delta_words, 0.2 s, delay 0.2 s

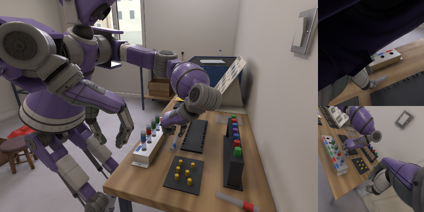R -110 206 332, 0 100 0, 98 0 19, 19, tips 15 30 125, 21 64 125, 4 64 125, -12 64 122. L 52 338 568, 12 94 32, 94 0 -33, 14, tips 15 -27 124, 15 -67 126, 7 -44 74, -10 -40 66. Base. Camera 1190, -1 37 93, 100 2 0

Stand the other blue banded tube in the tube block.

R right 0 open 1t500500500i500500500m500500500r500500500 L right 1 down 31 ccw 1 close 1t500500500i500500500m500500500r500500500
